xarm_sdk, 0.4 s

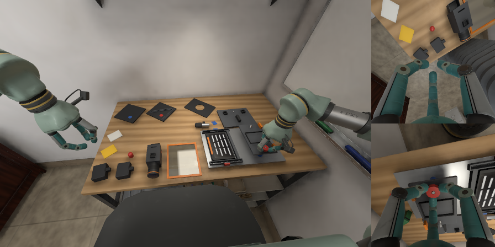R 403 -388 859, 0 0 -100, 64 77 0, 24, tips 0 -19 146, 17 11 146, -17 10 147. L 403 284 998, 0 -18 -98, 0 -98 18, 20, tips 0 18 147, 16 -9 147, -15 -9 147. Base. Head -6 46. Camera 105 -8 1353, 69 -7 -72, -10 -100 0
right.set_servo_cartesian([403.3, -387.6, 859.2, -179.9, 0.0, 140.2])
right.set_gripper_position(144)
right.move_thumb(0.0, -19.5, 146.2)
right.move_index(17.4, 11.0, 146.1)
right.move_middle(-17.5, 9.7, 146.5)
left.set_servo_cartesian([402.5, 284.2, 997.5, 169.8, -0.2, 0.1])
left.set_gripper_position(119)
left.move_thumb(0.0, 18.0, 146.8)
left.move_index(15.8, -9.0, 146.9)
left.move_middle(-15.3, -9.1, 146.6)
base.move(0.0, 0.0, 0.0)
head.move(-5.7, 45.8)

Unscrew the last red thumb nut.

right.set_servo_cartesian([404.3, -387.6, 859.9, -180.0, -0.1, 198.7])
right.set_gripper_position(57)
right.move_thumb(0.0, -11.4, 143.2)
right.move_index(9.3, 4.1, 142.0)
right.move_middle(-7.6, 3.7, 141.5)
left.set_servo_cartesian([402.6, 284.1, 997.6, 169.8, -0.2, 0.2])
left.set_gripper_position(117)
left.move_index(15.4, -8.6, 147.1)
left.move_middle(-15.6, -8.5, 146.7)
base.move(0.0, 0.1, 0.0)
head.move(-5.7, 45.6)
